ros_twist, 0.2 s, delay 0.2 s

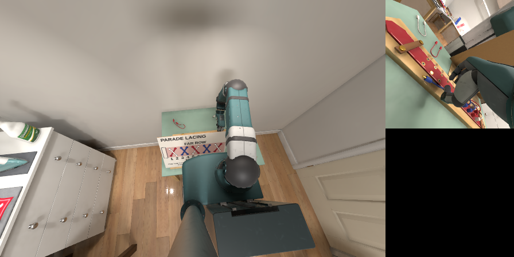R 433 -77 53, -22 20 -96, -98 -2 22, 8, tips 17 30 107, 18 64 108, 7 43 74. Base. Head -6 63. Camera 3 167 965, 45 -4 -89, -10 -100 0

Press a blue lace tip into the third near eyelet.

twist: {linear: {x: -0.001, y: -0.003, z: 0.001}, angular: {x: 0.00, y: 0.00, z: -0.03}}
gripper: {position: 0.009}
thumb: {thumb_x: 0.000, thumb_y: 0.000, thumb_z: 0.000}
index: {index_x: 0.000, index_y: 0.000, index_z: 0.000}
middle: {middle_x: 0.000, middle_y: 0.000, middle_z: 0.000}
cmd_vel: {linear: {x: 0.000, y: 0.000}, angular: {z: 0.00}}
head: {pan: 0.00, tilt: 0.00}
